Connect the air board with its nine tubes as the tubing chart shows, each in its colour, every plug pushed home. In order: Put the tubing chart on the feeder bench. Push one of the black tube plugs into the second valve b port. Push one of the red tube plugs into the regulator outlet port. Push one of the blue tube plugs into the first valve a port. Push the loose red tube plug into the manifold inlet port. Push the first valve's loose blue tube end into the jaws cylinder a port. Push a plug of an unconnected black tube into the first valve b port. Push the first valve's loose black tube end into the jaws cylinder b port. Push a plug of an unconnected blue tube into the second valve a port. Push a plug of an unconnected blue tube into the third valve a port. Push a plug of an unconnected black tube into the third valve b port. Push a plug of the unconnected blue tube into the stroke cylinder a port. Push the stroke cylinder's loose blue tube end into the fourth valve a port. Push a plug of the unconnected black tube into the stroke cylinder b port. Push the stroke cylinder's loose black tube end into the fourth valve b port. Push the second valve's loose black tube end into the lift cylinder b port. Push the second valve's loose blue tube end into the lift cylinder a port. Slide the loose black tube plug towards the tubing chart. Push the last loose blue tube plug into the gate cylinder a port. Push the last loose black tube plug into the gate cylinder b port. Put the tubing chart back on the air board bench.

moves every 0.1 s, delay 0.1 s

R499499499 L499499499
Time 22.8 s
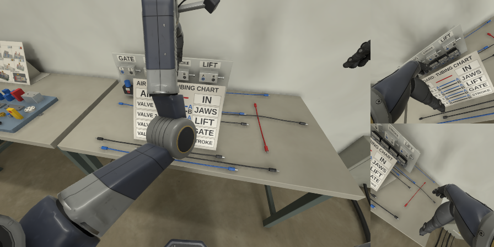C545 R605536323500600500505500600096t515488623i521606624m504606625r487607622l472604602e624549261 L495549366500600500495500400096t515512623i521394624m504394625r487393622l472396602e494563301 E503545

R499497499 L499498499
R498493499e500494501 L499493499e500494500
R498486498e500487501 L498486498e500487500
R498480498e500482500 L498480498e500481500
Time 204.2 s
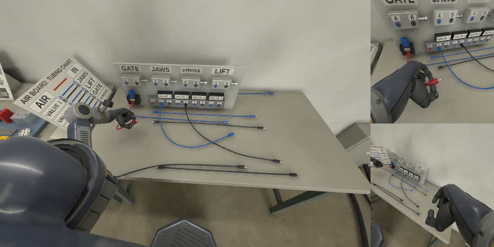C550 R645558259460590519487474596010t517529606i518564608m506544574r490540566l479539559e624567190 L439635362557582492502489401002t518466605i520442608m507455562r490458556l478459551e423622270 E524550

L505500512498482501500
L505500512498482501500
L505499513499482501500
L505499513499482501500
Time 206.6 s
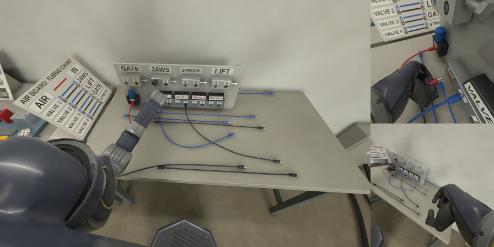C550 R645558259460590519487474596010t517529606i518564608m506544574r490540566l479539559e623567189 L452651401518586547598483494002t519466605i518443607m507455562r490457556l478459551e440615304 E524550

Lt501489495i502511493r499499499l500499499
Lt501492497i502509495
hold
Ll500500501
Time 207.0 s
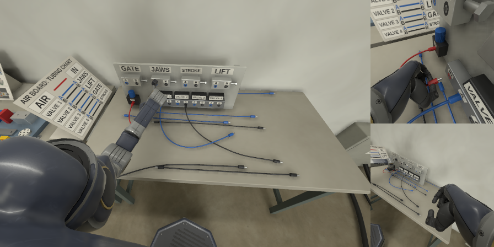C550 R645558259460590519487474596010t517529606i518564608m506544574r490540566l479539559e623567189 L452651401518586547598483494002t519466605i518442607m507455562r490457556l478458550e440615304 E524550

L498500500
hold
hold
hold
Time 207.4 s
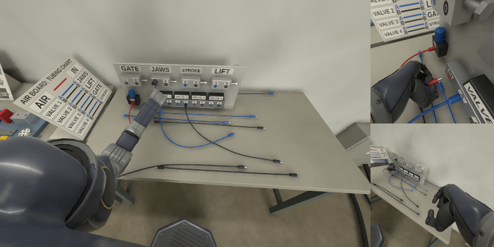C550 R645558259460590519487474596010t517529606i518564608m506544574r490540566l479539559e623567189 L452652402518586547598483494003t519466606i519442607m507455562r489456555l478458551e440615304 E524550

L499500503
L499501508
L500500510
L500500509
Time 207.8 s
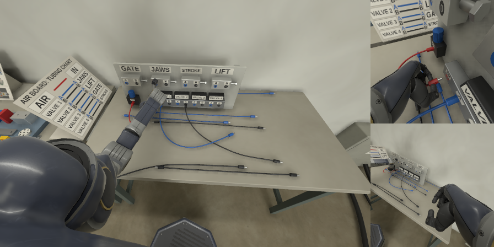C550 R645558259460590519487474596010t517529606i518564608m506544574r490540566l479539559e623567189 L452652404518586547598483494003t519466606i519442607m507455562r489456555l478458551e441614305 E524550

L499500506
L499499503
L499500502
L499500503
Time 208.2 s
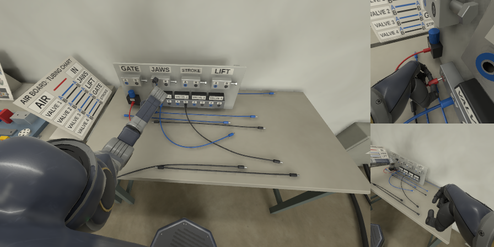C550 R645558259460590519487474596010t517529606i518564608m506544574r490540566l479539559e623567189 L452652407518586547598483494003t519466606i519442607m507455562r489456555l478458551e442612308 E524550

L499499503
L499498503t501490495i502510494
L499497503t501488494i502512493r500501500
L500495504t502486493i502514491
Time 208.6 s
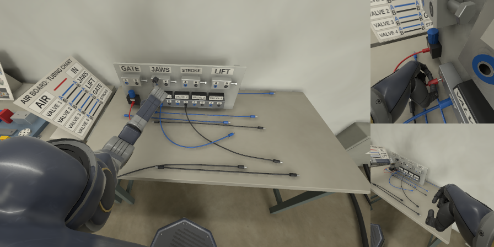C550 R645558259460590519487474596010t517529606i518564608m506544574r490540566l479539559e623567190 L452652408518586547598483494002t519466606i520442608m507455562r489456555l478458551e442611309 E524550

L501494503t502484491i501517489
L501494503t503482490i501519487
Lt504480488i504520486
hold
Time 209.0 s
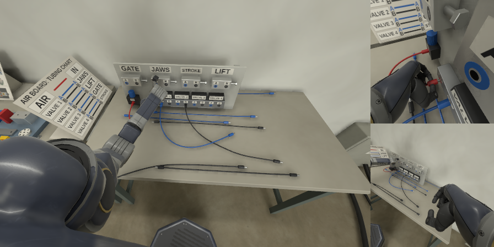C550 R645558259460590519487474596010t517529606i518564608m506544574r490540566l479539559e624567189 L452651409518586547598483495002t517466606i518443607m507455562r489457556l478458551e442610310 E524550

hold
L500498504
L501498507
L501498508
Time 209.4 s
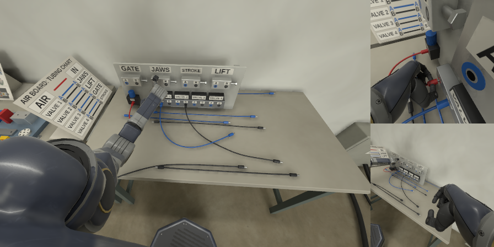C550 R645558259460590519487474596010t517529606i518564608m506544574r490540566l479539559e624567189 L452651409518586547598483494002t518465606i518442607m507455562r489457556l478458551e443610310 E524550

L500497508
L501496509
L501496509
L500496508
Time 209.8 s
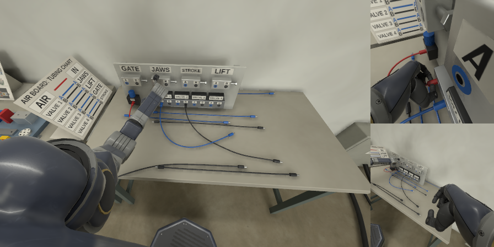C550 R645558259460590519487474596010t517529606i518564608m506544574r490540566l479539559e624567190 L453651412518587547598483495002t517465605i518442607m507455562r489457556l478458551e444609313 E524550

hold
L500497508
L501498509
hold
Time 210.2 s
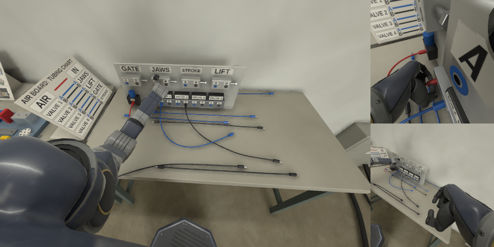C550 R645558259460589519487474596010t517529606i518564608m506544574r490540566l479539559e624567191 L453651412518587547598483495002t516465605i518442607m507455562r489457556l478458551e444608314 E524550

L502497508
L501496508
L500496508
L499497504
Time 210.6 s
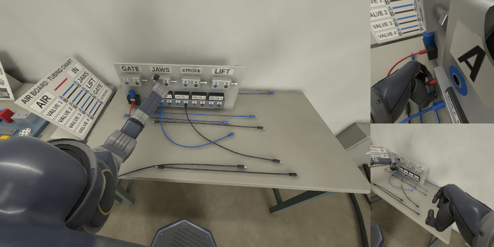C550 R645558259460590519487474596010t517529606i518564608m506544574r490540566l479539559e624567191 L453651412518587547598483495001t516465605i518442607m507455562r489457556l478458551e444608314 E524550

L498497500
L498498499t504480488
hold
hold
